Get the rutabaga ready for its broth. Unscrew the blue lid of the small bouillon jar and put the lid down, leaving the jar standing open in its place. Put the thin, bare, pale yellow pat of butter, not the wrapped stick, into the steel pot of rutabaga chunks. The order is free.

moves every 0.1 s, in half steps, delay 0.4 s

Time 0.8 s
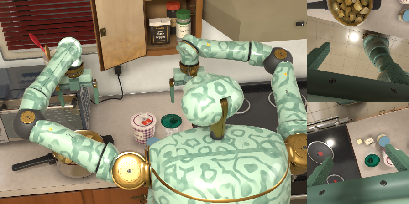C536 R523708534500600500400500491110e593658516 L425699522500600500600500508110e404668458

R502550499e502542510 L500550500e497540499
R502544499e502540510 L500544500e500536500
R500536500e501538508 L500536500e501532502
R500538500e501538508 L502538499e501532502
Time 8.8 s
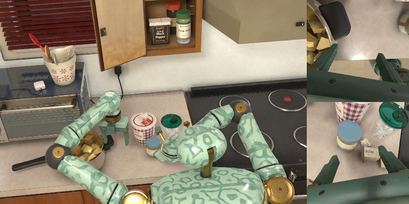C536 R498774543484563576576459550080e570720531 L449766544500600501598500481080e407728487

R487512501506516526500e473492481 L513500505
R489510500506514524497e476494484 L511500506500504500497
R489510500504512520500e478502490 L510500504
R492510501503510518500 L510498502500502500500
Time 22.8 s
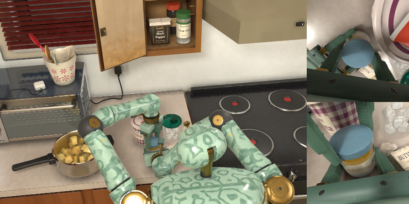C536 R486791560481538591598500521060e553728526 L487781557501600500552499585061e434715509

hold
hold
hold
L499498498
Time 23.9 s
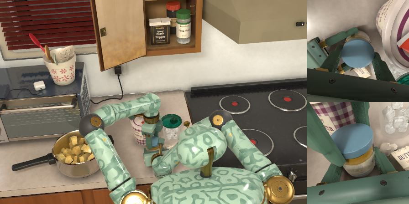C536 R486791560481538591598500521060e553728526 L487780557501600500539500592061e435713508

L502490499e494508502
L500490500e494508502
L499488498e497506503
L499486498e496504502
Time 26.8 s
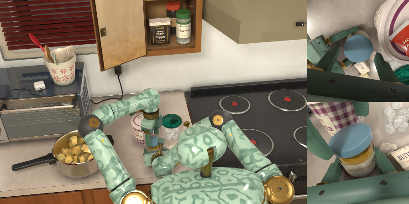C536 R486791560481538591598500521060e553728526 L487775557501600500539500592072e434714508

L499512498
L499512498
L499510498
hold
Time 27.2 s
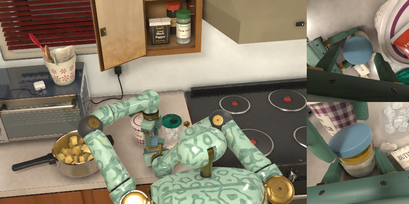C536 R486791560481538591598500521060e553728526 L486777558501600500540500592072e434715508

hold
L500500500500500500460
L500500500500500500460
L501500497500500500490
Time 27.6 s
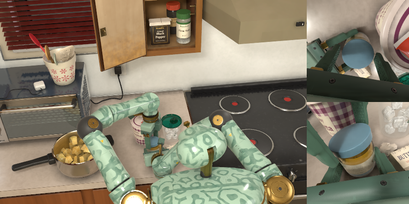C536 R486791560481538591598500521060e553728526 L486779558501600500540500592072e433716509

L501500497500500500490
L499500498500500500490
hold
hold
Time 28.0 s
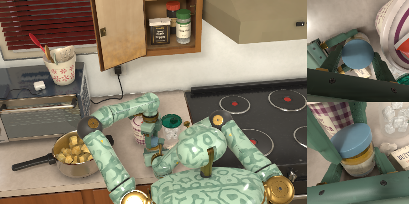C536 R486791560481538591598500521060e553728526 L486780558501600500539500592061e433716509

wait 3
L499498498
L499494498
L499488498
L499486498
L500486500
L500486500
L501486497
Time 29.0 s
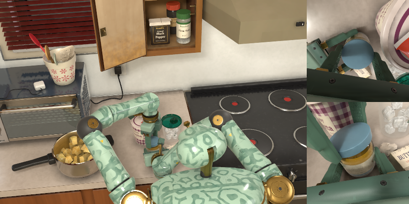C536 R486791560481538591598500521060e553728526 L486779558501600500539500592061e433716508

L501486497
L501488497
L501490497
hold
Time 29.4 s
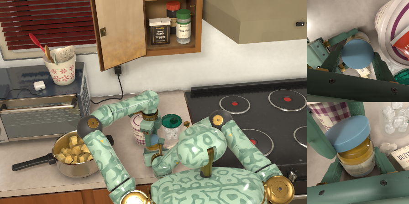C536 R486791560481538591598500521060e553728526 L486776558501600500539500592061e433715508

hold
hold
R502500499500500500514 L499498498
R502500499500500500513 L497498497500502500500
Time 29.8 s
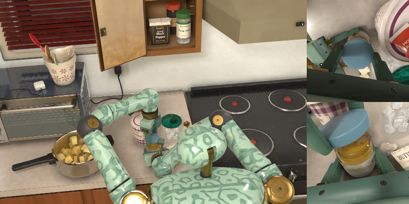C536 R486791560481538591598500521060e553728526 L486774557501600500540500592061e433714507

L493498494501504502500
R499498498 L492498490501506502500
L489498489501506502500
R499498498 L484498487501508502500
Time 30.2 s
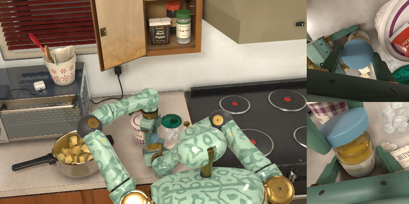C536 R486791560481538591598500521074e553728526 L486774557501600500540500592061e433714507

L481498486503510501500
L478498483503512501500
R500498496 L478498483501514502500
R503496492 L480500484501514502500
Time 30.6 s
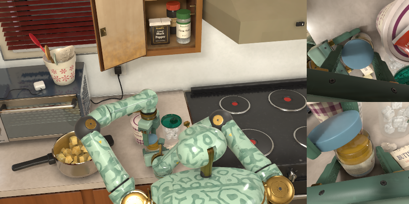C536 R486791560481538591598500521073e553728526 L484774555500600501544500590061e432714506

R504490488498500501500 L481500486501514502500
R505486481 L481498486502514504500
R506484474497500499500 L479498487502514504500
R508480466495500498500 L479500487503514501500
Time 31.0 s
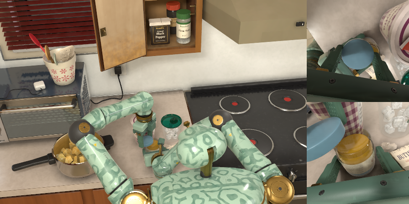C536 R486791560481538591598500521073e553728526 L479774552499600502552499585061e427715502

R508476458493500499500 L480502489503514501500
R510472450493500499500 L483502490502514504500
R514470451490500498500 L483504490502514504500
R521470457488500496500 L483504490503514501500
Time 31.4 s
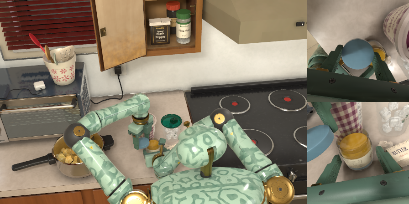C536 R487788555481540590598500521073e553725525 L475774550497600504561499579061e423717500

R530474468483502496500 L485506489503514501500
R541476479481502497500 L487506490501514502500
R555478486479500496500 L488506492502514504500
R565480490479500496500 L486506493502514504500
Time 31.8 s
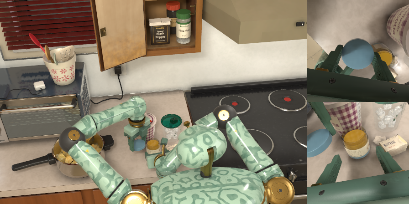C536 R490782545481546587598500521073e556719523 L471775548496600506569498573061e419719497

R572482492479500496500 L486508493503514501500
R575484493479502496500 L488508492503514501500
R572488496481502495500 L491508493502514504500
R569490499482500494500 L491508495502514504500
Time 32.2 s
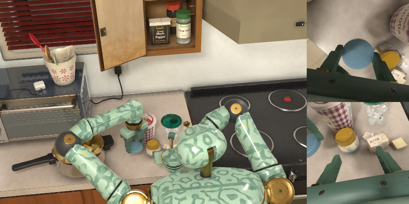C536 R500778541483558580598500521073e566715525 L467776546496600508576498565061e415721495

R565488501486500497500 L494510496503512501500
R564488504490502498500 L497510497503512501500
R564488502490502498500 L498514496501512502500
R564488502490500498500 L498520496501514502500
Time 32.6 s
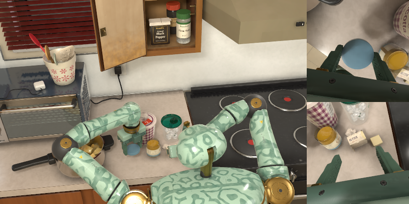C536 R515774540485569571598500521073e583714530 L465778544495599510583499556061e413724493

R563488500492500497500 L497526497503512501500
R562488498492502497500 L497530497503512501500
R563488500492502497500 L498534496503512501500
R564490502490500498500 L499532498503510501500
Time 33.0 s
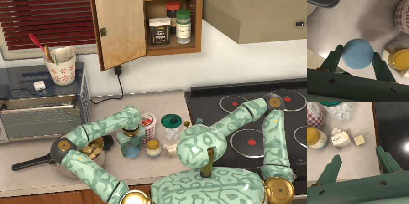C536 R528772540486575565598501521073e600714531 L464781544495599511587499548061e411727492

R564490502490500498500 L499530498501510502500
R564490502492500497500 L499526498501508502500
R564490502493500499500 L499520498503506501500
R563492500491502499500 L499514498503504501500
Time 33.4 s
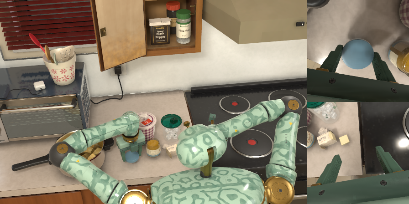C536 R542770540487579560598500521073e615716528 L463788544495599514592499540061e409731492

R564492502490502498500 L499510498501504502500
R564494504492500497500 L499506498
R564494502492500497500 L500502500
R560494499492500497500
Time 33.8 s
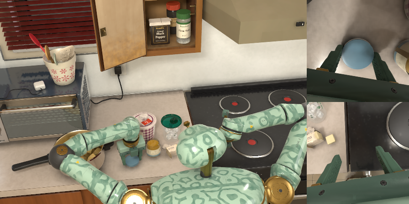C536 R555768541487582555598501521073e632720523 L463793544495599515594499535061e408735493

R552496500493502499500
R545498499495502498500
R534498499
R528498499497500499500
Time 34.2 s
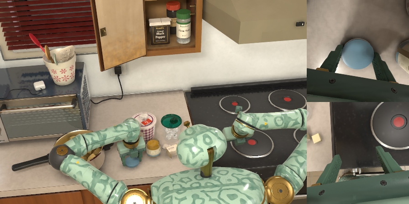C536 R569766542489586550598500521073e645726514 L463794544495599515594500534061e407736493

R518498501497500499500
R512498502
hold
hold
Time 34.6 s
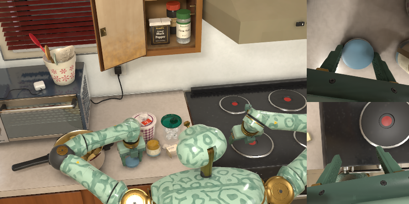C536 R578766542490588547598500521073e653730508 L463794544495599515594500534061e408735493

hold
L501500497
L501504497
L500504500
L500504500
hold
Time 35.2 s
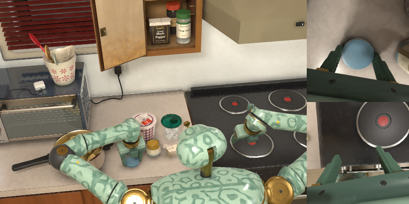C536 R580766542490588546598500521073e655732506 L463794544495599515594500534061e408735493

L499502498
L499498498
hold
hold
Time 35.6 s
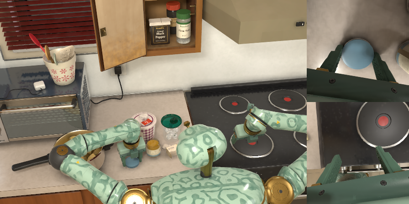C536 R580766542490588546598500521073e655732506 L463795544495599515594500534061e408736493

hold
hold
hold
L499500498500500500514
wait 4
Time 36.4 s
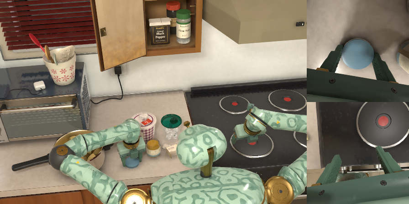C536 R580766542490588546598500521073e655732506 L463795543495599515594500534061e407736493

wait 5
L502496499
L501488497499500498500
L502478495497500499500
L501472493496500500500
L502472495
L503474497498500501500
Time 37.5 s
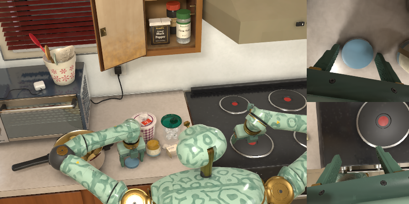C536 R580766542490588546598500521073e655732506 L463794543495599515594500534075e407736493

L502482495498500501500
hold
hold
hold
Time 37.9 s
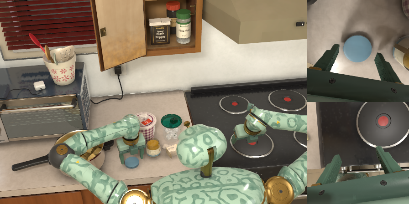C536 R580766542490588546598500521073e655732506 L464789542495599513594500534075e408733492

hold
L502496499497502499500
L504492498497504499500
L507486497497508499500
L511478495496512500496
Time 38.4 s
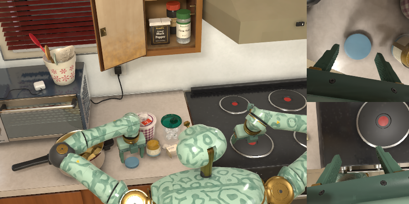C536 R580766542490588546598500521073e655732506 L464788542495599512594501534075e408732492

L515470494493518499500
L519466494492522497500
L526464494490524498500
L529466492490528498495
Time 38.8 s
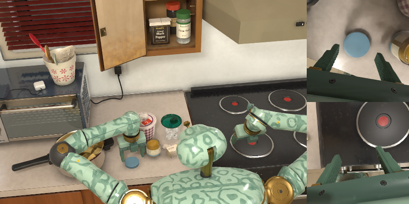C536 R580766542490588546598500521073e655732506 L465786542496599510596501530075e409731493

L533474495490530498500
L532484500493530499500
L536490502496530500500
L540494503497532499495
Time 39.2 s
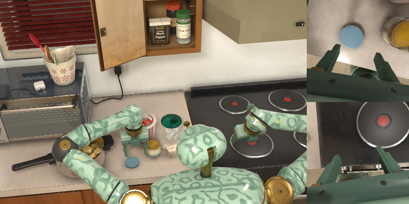C536 R580766542490588546598500521073e655732506 L469779540499600504599500513066e412728494

L543496504500532500500
L544496506502532499500
L544494508502532499500
L546496507500532500495
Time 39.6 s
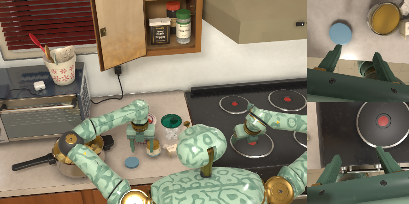C536 R580766542490588546598500521073e655732506 L477775541500600500600500491061e417725499

L548496506500532500500
L549496503502532499500
L547498504501532497500
L546498507499532498496
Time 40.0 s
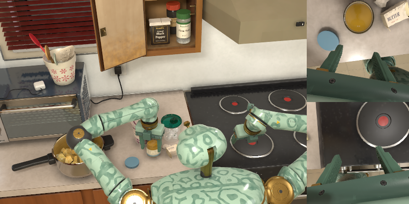C536 R580766542490588546598500521073e655732506 L486775542500600500594500467056e423724506

L548500510500532500500
L551502513502532499500
L553506517502532499500
L554508521500532500496
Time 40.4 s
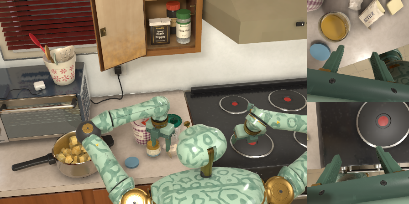C536 R580766542490588546598500521073e655732506 L496774544501600500584499445052e430724512

L552512522500532500500
L550516522502530499500
L547518524502530499500
L542520524502530499500
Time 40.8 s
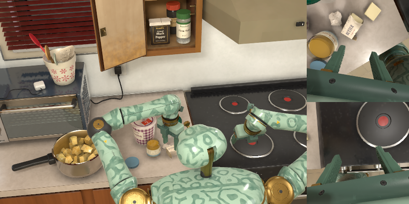C536 R580766542490588546598500521073e655732506 L507775547500600500568500427048e439726519

L533524521502524499500
L523530519500514500497
L517530515500510500500
L515528511502508499500
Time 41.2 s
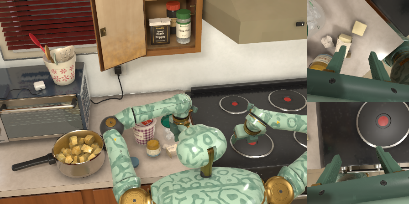C536 R580766542490588546598500521073e655732506 L518779552500600500550500413048e450730526

L509520507
L503514503
L501506502
L500502500500502500500
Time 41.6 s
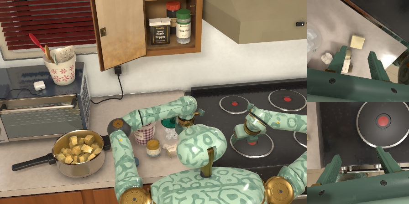C536 R580766542490588546598500521073e655732506 L523785556500600499540500408045e456736529

hold
hold
hold
L501500497
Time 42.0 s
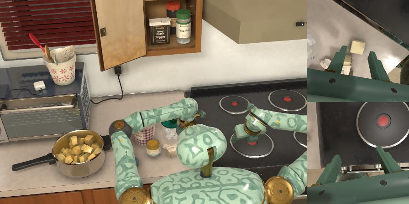C536 R580766542490588546598500521073e655732506 L524788557500600500539500408045e457739530

L501504497
L499508498
L497510499
L500510500
L500510500
L500510500
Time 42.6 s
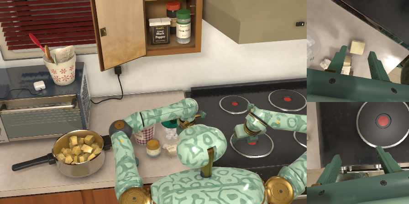C536 R580766542490588546598500521073e655732506 L524788557500600500538500407045e457740531

L499512498
L499512498
L499510498e497518503
L499510498e499514503
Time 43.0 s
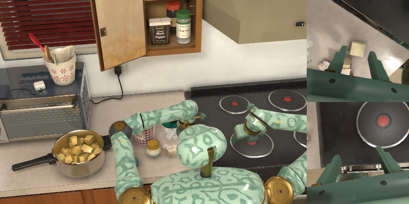C536 R580766542490588546598500521073e655732506 L524790557500600500538500407045e457741531

L502512499
L502510499
L499506498
L499502498
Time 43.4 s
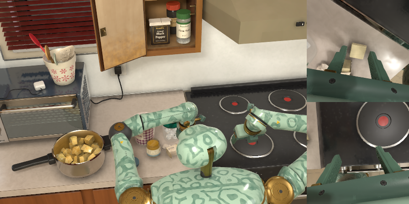C536 R580766542490588546598500521073e655732506 L524793557500600500538500408045e456744532

hold
hold
L500498500500500500497
L500498500500500500496
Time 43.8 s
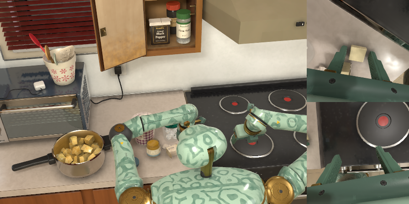C536 R580766542490588546598500521073e655732506 L524795557500600500538500407045e456745532

L499500498
L499500498500500500497
hold
L500498500500500500497
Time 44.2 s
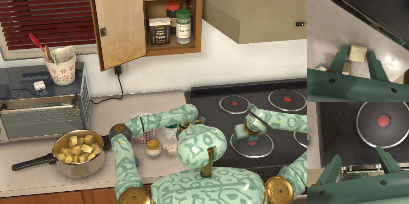C536 R580766542490588546598500521073e655732506 L524795557500600500538500408041e456745532

hold
L501498497500500500497
hold
L499500498500500500497
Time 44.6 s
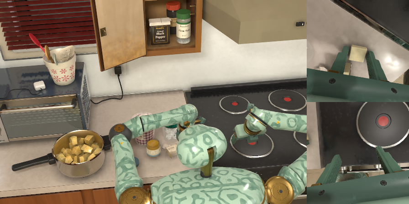C536 R580766542490588546598500521073e655732506 L524796557500600500538500408035e456745532

hold
L500500500500500500497
hold
hold
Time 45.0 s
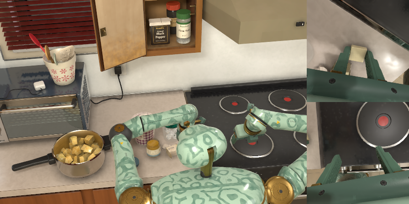C536 R580766542490588546598500521073e655732506 L524795557500600500538500408030e456745532

hold
hold
L499498498500500500497
L499498498500500500496
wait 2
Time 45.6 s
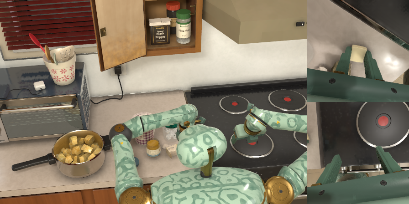C536 R580766542490588546598500521073e655732506 L524795557500600500538500408027e456745532

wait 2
L499494498
L499486498
L501478497
L501476497
L501474497
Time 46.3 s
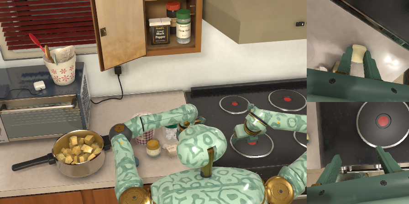C536 R580766542490588546598500521073e655732506 L524795557500600500538500408023e456745532

L501476497
L501480497
L501484497
L499490498
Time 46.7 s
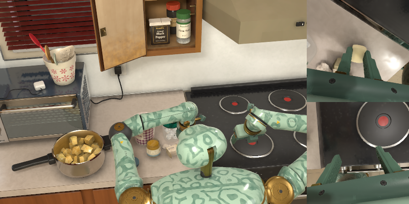C536 R580766542490588546598500521073e655732506 L524792557500600500538500408023e456742531

hold
hold
hold
L499496498
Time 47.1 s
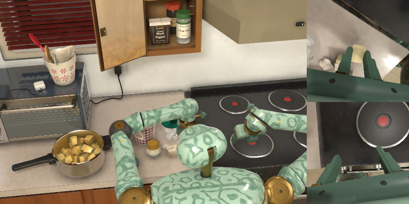C536 R580766542490588546598500521073e655732506 L524787557500600500538500408023e457739531

L498492496
L495488493502498499500
L492484490
L489476489
L488472486498498501500
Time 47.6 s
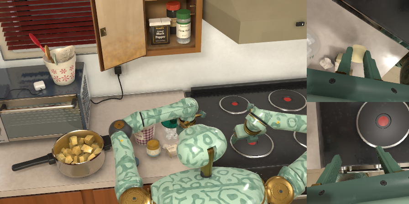C536 R580766542490588546598500521073e655732506 L524787556500600500538500408023e457739530

L484470483
L479468481500498500500
L472470479500498500500
L467474477500496500500
